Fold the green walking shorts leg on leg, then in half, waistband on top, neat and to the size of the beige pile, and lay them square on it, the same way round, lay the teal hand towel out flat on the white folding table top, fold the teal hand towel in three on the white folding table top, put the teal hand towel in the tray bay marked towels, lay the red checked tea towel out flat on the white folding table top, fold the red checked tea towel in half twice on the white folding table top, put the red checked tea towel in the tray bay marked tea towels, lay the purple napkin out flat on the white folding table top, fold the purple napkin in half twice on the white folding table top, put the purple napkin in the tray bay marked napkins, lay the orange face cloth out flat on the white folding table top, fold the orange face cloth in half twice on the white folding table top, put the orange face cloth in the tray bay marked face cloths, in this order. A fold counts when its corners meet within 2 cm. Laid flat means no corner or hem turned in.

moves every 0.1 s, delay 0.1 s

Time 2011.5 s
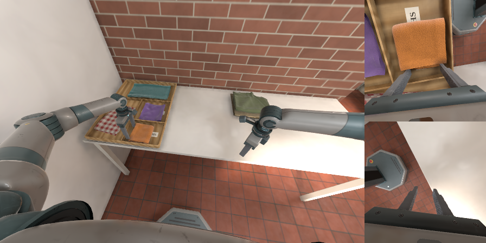C551 R580661331500600500568500573051e646563285 L408691383499600490487490401098e374594317 E508550

L500484499505500499500
L501487498505500499500
L500492498
hold
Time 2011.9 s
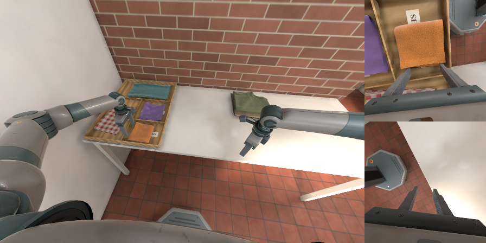C551 R580660331500600500568500573051e646563285 L407687382499600495487495401098e370590315 E508550

hold
hold
hold
L504494497501500500492
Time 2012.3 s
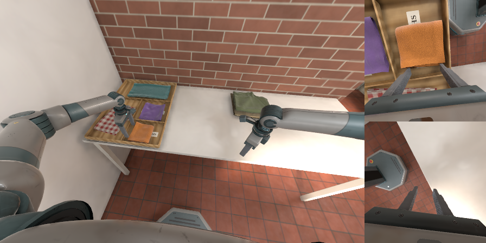C551 R580660331500600500568500573051e646563285 L408686382500600495487495401098e370590315 E508550

L508489496502500500478
L513485493503500500500
L516484491503500500487
L518487487503500499500
